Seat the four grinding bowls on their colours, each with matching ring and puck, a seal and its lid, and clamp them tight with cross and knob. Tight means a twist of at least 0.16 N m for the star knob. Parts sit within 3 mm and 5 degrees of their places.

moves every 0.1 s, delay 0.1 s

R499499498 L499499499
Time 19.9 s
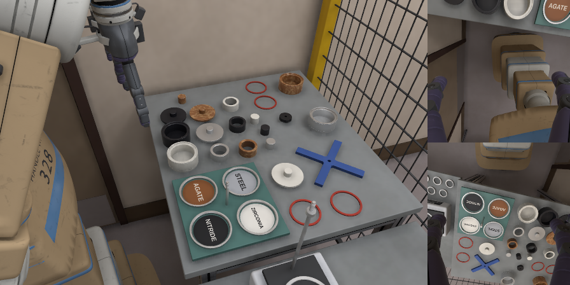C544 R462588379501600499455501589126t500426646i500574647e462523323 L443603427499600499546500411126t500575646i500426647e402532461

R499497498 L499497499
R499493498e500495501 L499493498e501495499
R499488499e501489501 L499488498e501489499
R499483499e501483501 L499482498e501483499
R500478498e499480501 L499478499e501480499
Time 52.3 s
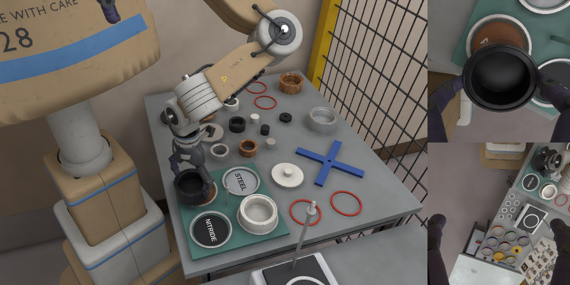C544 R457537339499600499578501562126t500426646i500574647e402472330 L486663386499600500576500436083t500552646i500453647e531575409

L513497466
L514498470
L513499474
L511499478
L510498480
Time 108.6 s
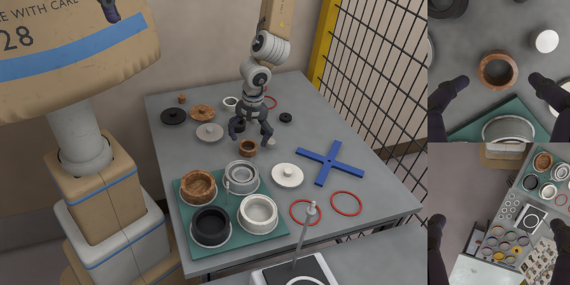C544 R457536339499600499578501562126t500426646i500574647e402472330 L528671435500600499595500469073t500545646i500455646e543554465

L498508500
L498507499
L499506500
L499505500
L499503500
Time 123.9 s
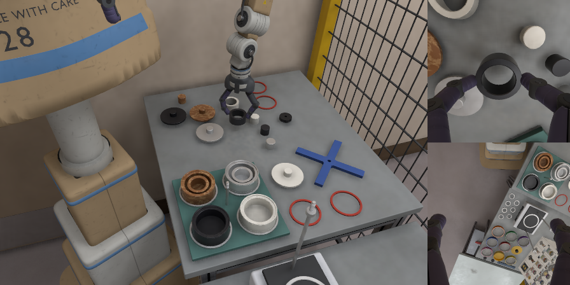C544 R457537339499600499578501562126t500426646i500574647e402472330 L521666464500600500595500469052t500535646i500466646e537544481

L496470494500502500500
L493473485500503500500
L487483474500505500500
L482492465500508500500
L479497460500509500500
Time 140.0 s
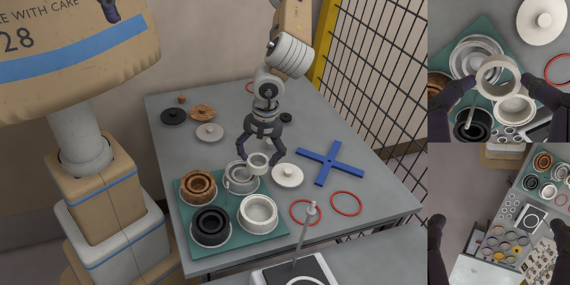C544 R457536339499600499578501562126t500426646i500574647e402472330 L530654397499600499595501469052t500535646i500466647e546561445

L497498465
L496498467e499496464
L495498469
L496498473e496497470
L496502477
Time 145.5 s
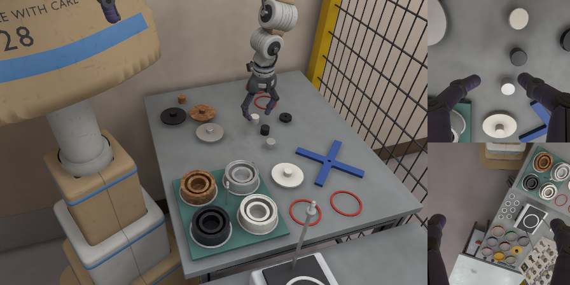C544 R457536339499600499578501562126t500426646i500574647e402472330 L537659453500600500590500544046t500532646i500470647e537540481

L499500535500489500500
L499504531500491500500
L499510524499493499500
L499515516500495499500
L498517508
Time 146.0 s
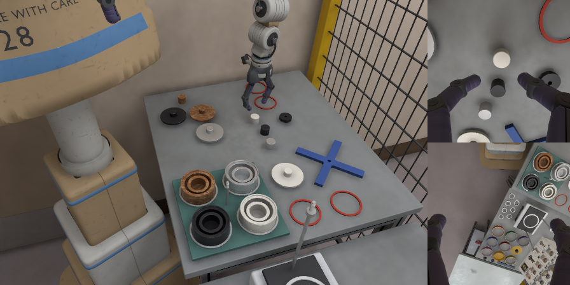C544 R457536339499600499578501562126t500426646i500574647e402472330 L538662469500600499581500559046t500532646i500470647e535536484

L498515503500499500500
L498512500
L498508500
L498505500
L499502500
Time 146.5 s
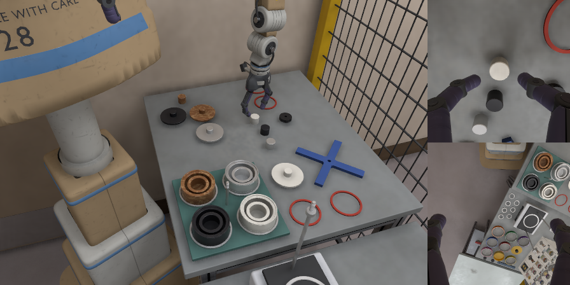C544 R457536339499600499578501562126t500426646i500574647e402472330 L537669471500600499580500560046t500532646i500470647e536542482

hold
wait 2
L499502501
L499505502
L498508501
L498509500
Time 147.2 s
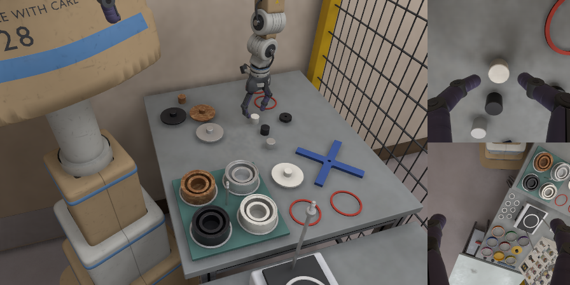C544 R457536339499600499578501562126t500426646i500574647e402472330 L538671471500600500580500560046t500532646i500470647e536545481

L499508500
L499505500
hold
hold
hold
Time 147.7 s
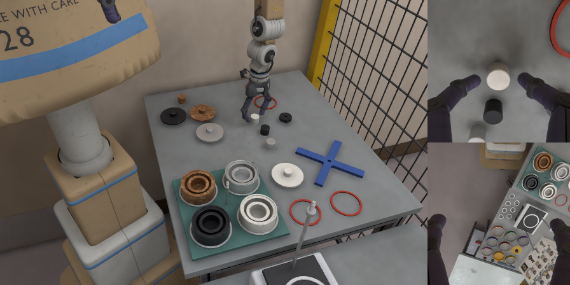C544 R457536339499600499578501562126t500426646i500574647e402472330 L538675471500600499580500560046t500532646i500470647e537548479

L499499500
L498500501
L498500501
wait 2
Lt500495500i500505500
hold
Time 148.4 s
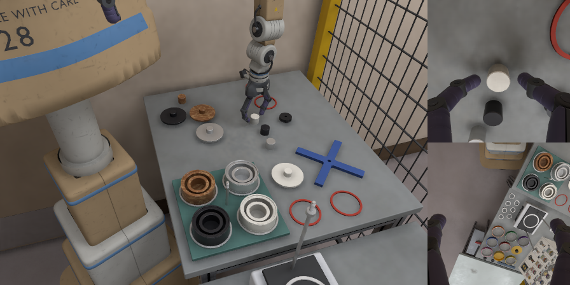C544 R457536339499600499578501562126t500426646i500574647e402472330 L537676471500600499580500560045t500532646i500470647e537549479

Lt500495500i500505500
Lt500495500i500505500
Lt500495500i500505500
Lt500495500i500505500
Lt500495500i500505500
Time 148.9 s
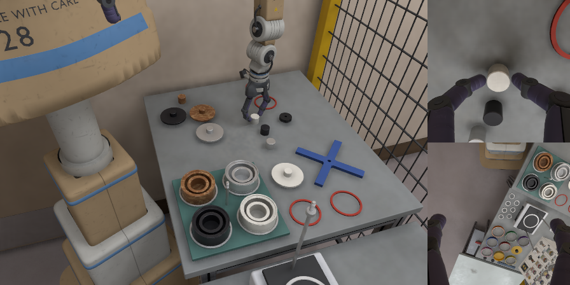C544 R457536339499600499578501562126t500426646i500574647e402472330 L537676471500600499580500560030t500523646i500477647e537549479

Lt500495500i500501500
Lt500497499i500505499
Lt500493497i500511496
Lt500490496i500518494
hold
Lt500489496i500517494
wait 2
L499496500
L499493500
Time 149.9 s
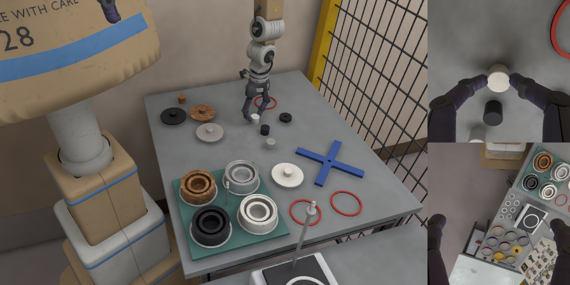C544 R457536339499600499578501562126t500426646i500574647e402472330 L537676471500600499580500560024t500520646i500480646e537549479

L499489500
L498485501
L499481501
L499478500
L499475499
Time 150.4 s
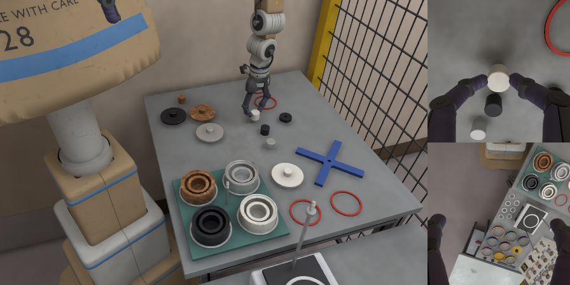C544 R457536339499600499578501562126t500426646i500574647e402472330 L537670471500600500580500560024t500520646i500480646e536544481

L498472498
L498470495
L498470489500499500500e492479510
L499478476500497500500
L499488464500495500500
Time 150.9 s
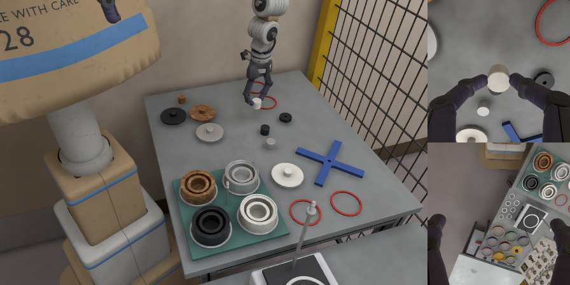C544 R457536339499600499578501562126t500426646i500574647e402472330 L537657469501600500580500560024t500520646i500480646e534532486

L499495456500494501500
L499498454500494501500
L498498452500494500500
L497498455500494500500
L497497455500495500500
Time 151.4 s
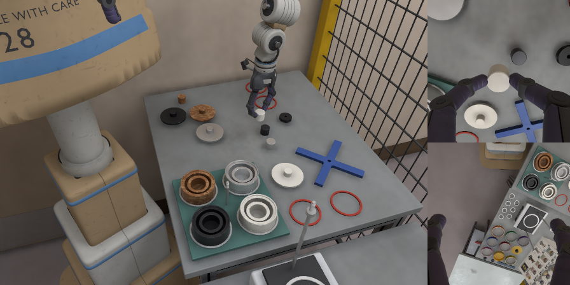C544 R458537339499600499578501562126t500426646i500574647e402473330 L537654447500600500573500568024t500520646i500480646e537538481

L499497454500494500500
L500498454500494500500e513521468
L501499454500494500500
L501498455500495499500
L500498455500494499500
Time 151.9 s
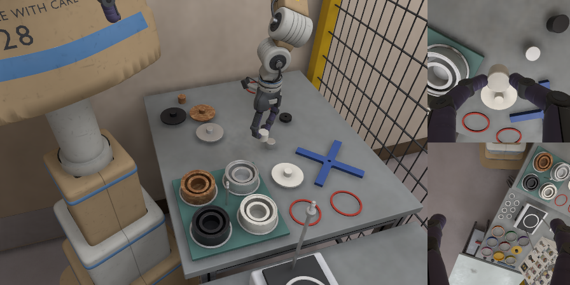C544 R458536339499600499578501562126t500426646i500574647e402472329 L538654424500600500566500575024t500520646i500480646e543549467

L498498456500494500500
L496499457500494500500
L495499458500495500500
L494498459500495499500
L493498461500495499500
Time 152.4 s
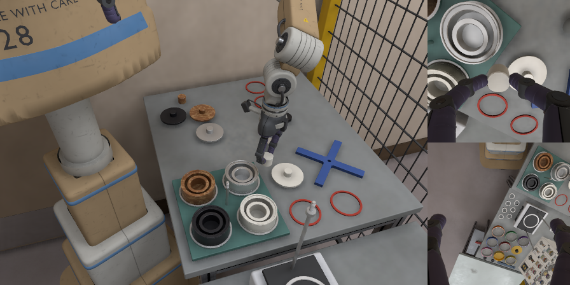C544 R457536339499600499578501562126t500426646i500574647e402472329 L537654401500600500557500582024t500520646i500480646e546559448

L492498463500495499500
L490498466500495500500e499503464
L490498469500495500500e499497466
L491499474500496500500
L490499475500496500500
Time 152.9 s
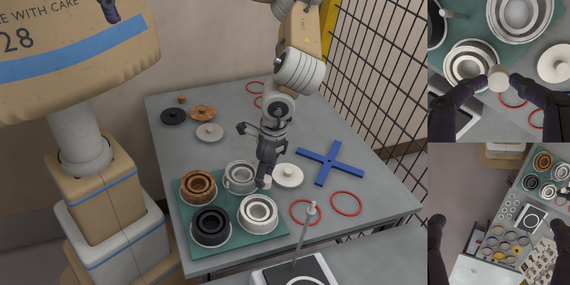C544 R457537339499600499578501562126t500426646i500574647e402472330 L534654382500600500550500587024t500520646i500480646e545562429

L491503479500497499500
L492506481499497499500
L494510487
L496512493
L498513498
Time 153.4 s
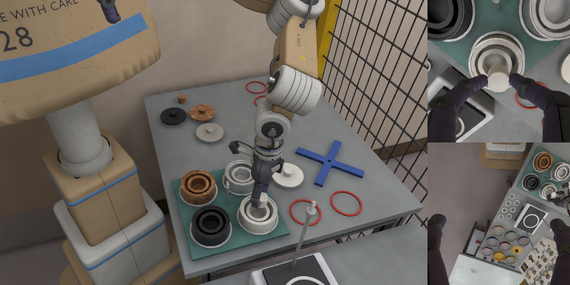C544 R457536339499600499578501562126t500426646i500574647e402472330 L530657372501600500545500589024t500520646i500480646e541564418

L498513500
L498510501
L498508501
L498505500
L498502500
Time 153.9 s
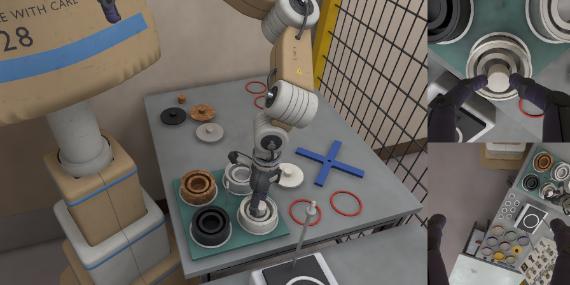C544 R457536339499600499578501562126t500426646i500574647e402472330 L530664371501600500545500589024t500520646i500480646e539568417

hold
hold
hold
L498500501
L497501502
L498501502
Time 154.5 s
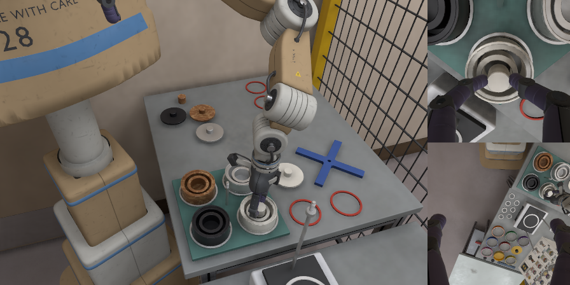C544 R457536339499600499578501562126t500426646i500574647e402472330 L530665371501600500545500589024t500520646i500480646e539568417

L500500502
L500499503
L500498503
L500498503
hold
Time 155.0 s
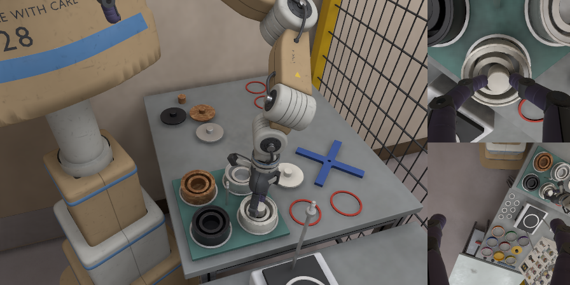C544 R457536339499600499578501562126t500426646i500574647e402472330 L530666372501600499545500589024t500520646i500480646e539569418

L499499502
hold
L498498499
L497498498
L496498497
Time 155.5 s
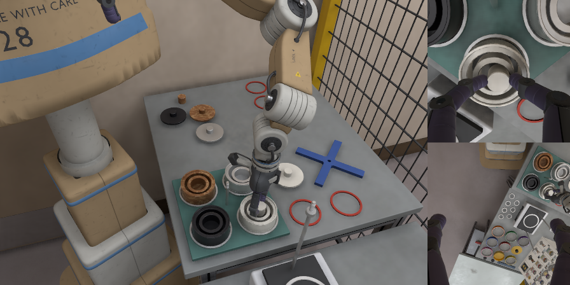C544 R457536339499600499578501562126t500426646i500574647e402472330 L530666373501600500545500589024t500520646i500480646e539569419

L496498497
hold
hold
hold
L500498500
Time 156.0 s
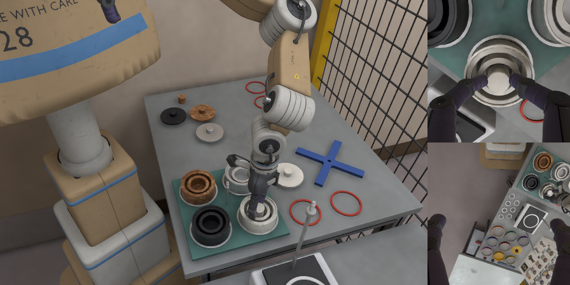C544 R457536339499600499578501562126t500426646i500574647e402472330 L529666371501600500545500589024t500520646i500480646e539569417

L501498500
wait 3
Lt500495498i500509497
Lt500501500i500501500
Lt500502500i500498500
Lt500504500i500496500
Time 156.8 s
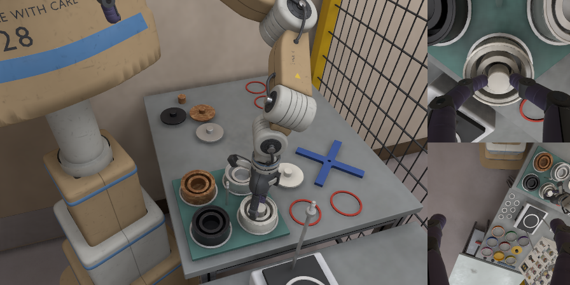C544 R457536339499600499578501562126t500426646i500574647e402472330 L530666371501600499545500589025t500521646i500479647e539569417

Lt500505500i500494500
hold
hold
Li500499500
hold
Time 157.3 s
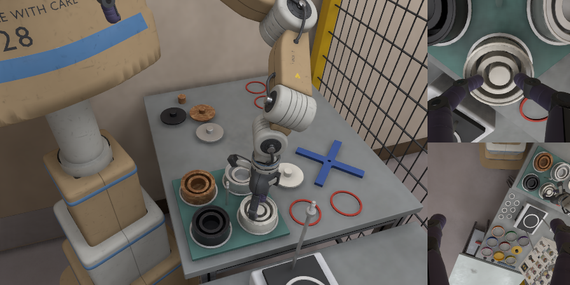C544 R457536339499600499578501562126t500426646i500574647e402472330 L530666371501600499545500589038t500527646i500473647e539569417

hold
L499495501t500504500i500496500
L499491501
L499485502
L500482505
L503484515
L504489525501501500500e510490520
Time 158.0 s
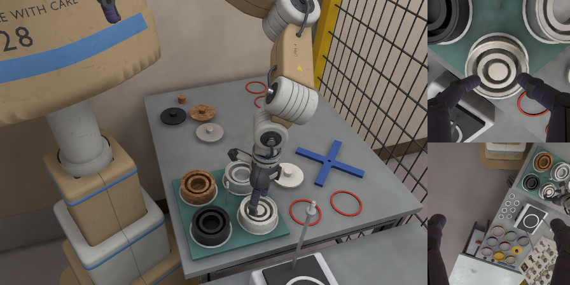C544 R457536339499600499578501562126t500426646i500574647e402472330 L530661372501600499545500589045t500531646i500469647e541567419

L506494533500502500500
L508498538500503501500
L510499545500503501500
L511498547500503500500
L512498550500503500500
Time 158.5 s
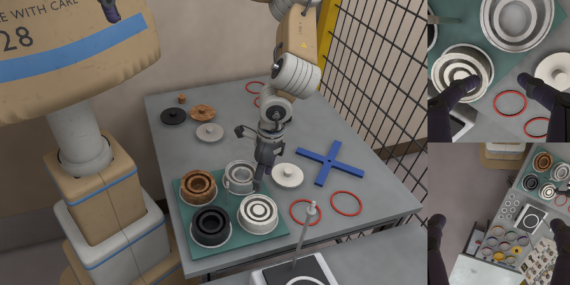C544 R458536339499600499578501562126t500426646i500574647e402472330 L534659390500600499548501588045t500531646i500469647e545562436

L512499550501503500500
L511500551501503500500
L510500550500503500500
L510499547500503500500
L509498543500503500500
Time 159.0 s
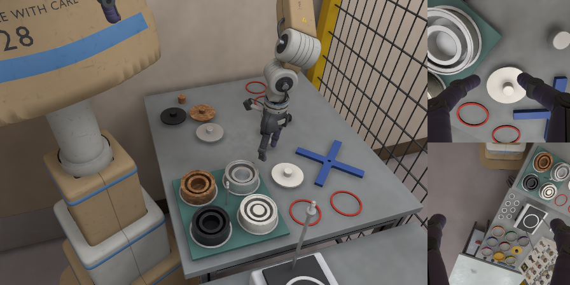C544 R457536339499600499578501562126t500426646i500574647e402472330 L541659416501600500553500585045t500531646i500469647e545555459

L508499538500503500500
L507500535
L507504530500502500500
L505508526
L503513517
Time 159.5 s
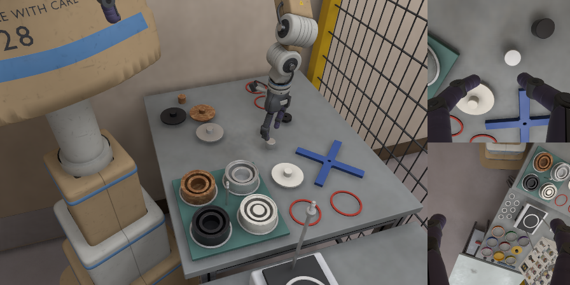C544 R457536339499600499578501562126t500426646i500574647e402472329 L546660435500600500557500582045t500531646i500469647e542548471

L501516508
L499515502
L498512501
L499508500
L499505500
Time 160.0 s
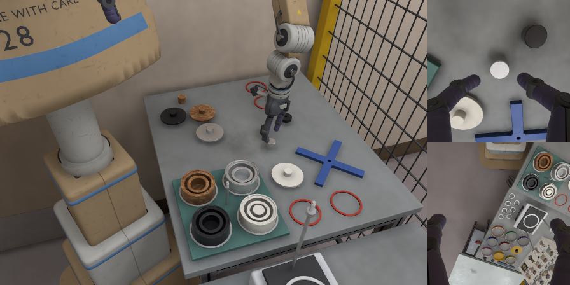C544 R458537339499600499578501562126t500426646i500574647e402472329 L547668440500600500557500582045t500531646i500469647e541551471

L499502500
hold
hold
hold
L499501501
L499505501
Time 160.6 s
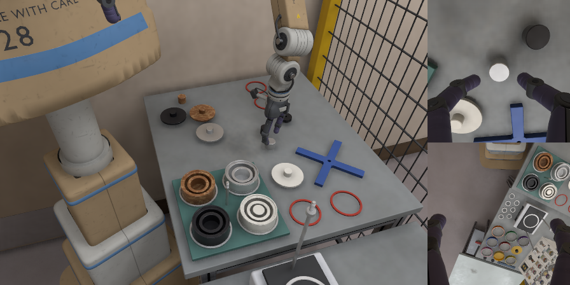C544 R457536339499600499578501562126t500426646i500574647e402472329 L547670440500600500557500582045t500531646i500469647e541552470

L498509501
L498510501
L498508501
L498505501
L498502500
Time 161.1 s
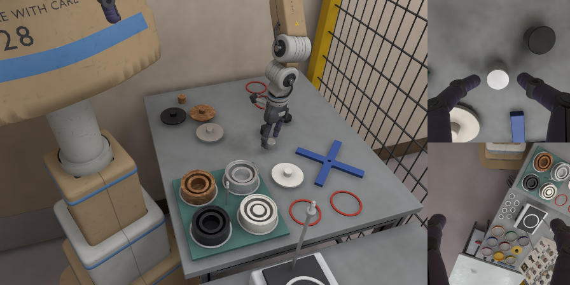C544 R457536339499600499578501562126t500426646i500574647e402472329 L547675440500600500557500582045t500531646i500469647e541556468

hold
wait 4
L499498499t500495500i500505500
hold
Lt500495500i500506500
Lt500495500i500506500
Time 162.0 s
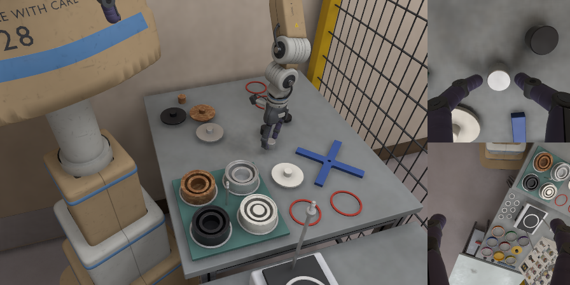C544 R457536339499600499578501562126t500426646i500574647e402472329 L547676440500600500557500582038t500527646i500473647e541556468

Lt500495500i500506500
Lt500495500i500506500
Lt500495500i500506500
Lt500499500i500502500
Lt500495498i500507497
Lt500491497i500514495
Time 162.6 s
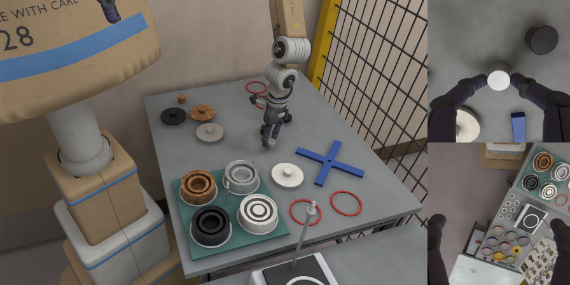C544 R457536339499600499578501562126t500426646i500574647e402472329 L547676440500600500557500582027t500522647i500479647e541556468

Lt500488495i500517493
Lt500489496i500516494
Lt500489496i500517494
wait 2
L499495500
L499492500
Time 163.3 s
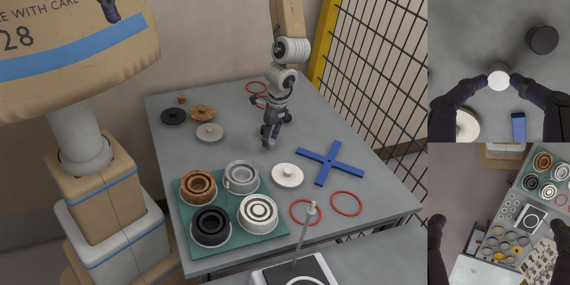C544 R457536339499600499578501562126t500426646i500574647e402472329 L547676440500600500557500582024t500521646i500480646e541556468

L499488500
L499485500500501500500
L499481500
L498478499
L498474500
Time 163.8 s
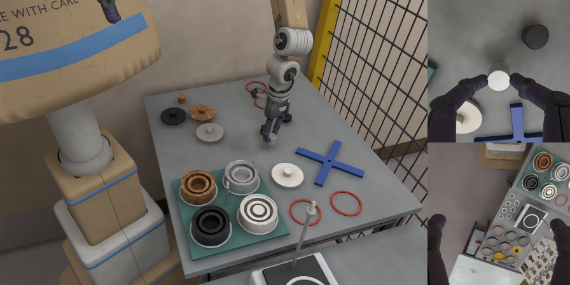C544 R457536339499600499578501562126t500426646i500574647e402472329 L547669440500600500558500582024t500521646i500480646e541552470

L498471499500499500500
L496469495500496500500
L492471490500492500500
L488480483500488500500
L485490479500485500500
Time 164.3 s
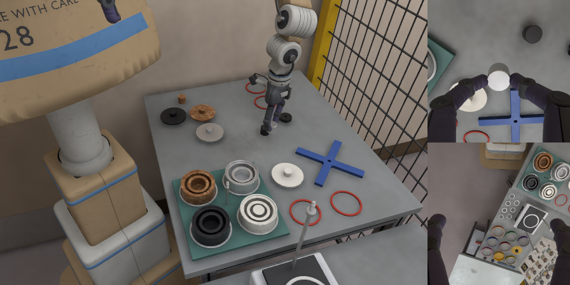C544 R457536339499600499578501562126t500426646i500574647e402472329 L545655437501600500551500586024t500521646i500480646e541544475

L483496475500483500500
L481498474500481500500e508512481
L481499474500481500500
L482498474500482500500
L483498476500483501500
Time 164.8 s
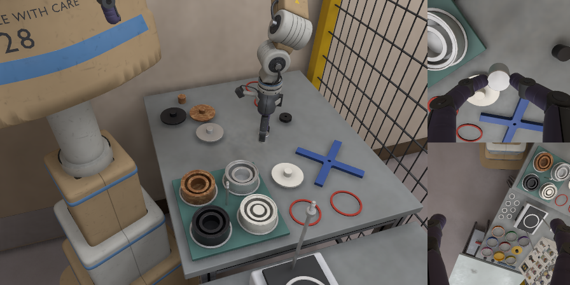C544 R457537339499600499578501562126t500426646i500574647e402473330 L537654425501600500522500598024t500521646i500480646e544549468

L484498475500483501500
L484498477500484500500
L484499480500485500500
L485499481500486500500
L486499481500486500500
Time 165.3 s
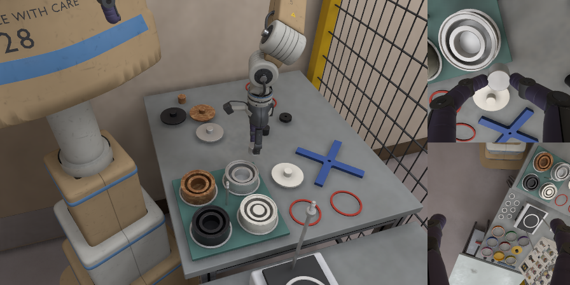C544 R457536339499600499578501562126t500426646i500574647e402473331 L530655413500600500493500600024t500521646i500480646e546556457

L488498483500488500500
L488499484500489499500
L489500486500490499500
L490503488500490500500
L492508491500492500500
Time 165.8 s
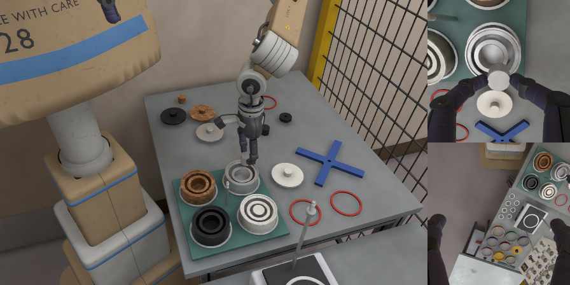C544 R457536339499600499578501562126t500426646i500574647e402473331 L524655405501600500472500596024t500521646i500480646e546561447

L493512493500495500500
L495513496500497500500
L497512498
L498510500
L498508500
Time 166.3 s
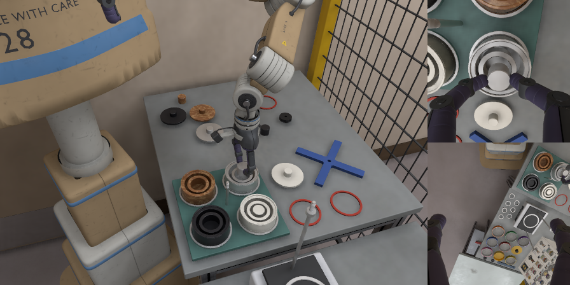C544 R457536339499600499578501562126t500426646i500574647e402473331 L522662402500600501465499594024t500521646i500480646e544566443

L498505500
L499502500
L499500500
L499499500
hold
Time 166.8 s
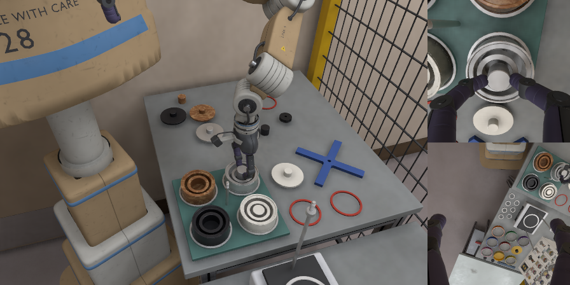C544 R457536339499600499578501562126t500426646i500574647e402473331 L522665402500600501465500594024t500521646i500480646e543567443

hold
L499500501
L499501502
L498501503
L498501503
L498500503
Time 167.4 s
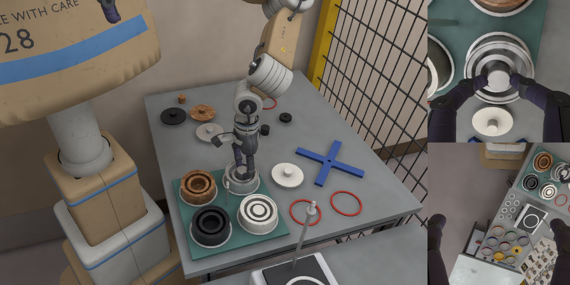C544 R457536339499600499578501562126t500426646i500574647e402473331 L522666403500600501465500594024t500521646i500480646e543568443

L498499503
L497498503
hold
hold
hold
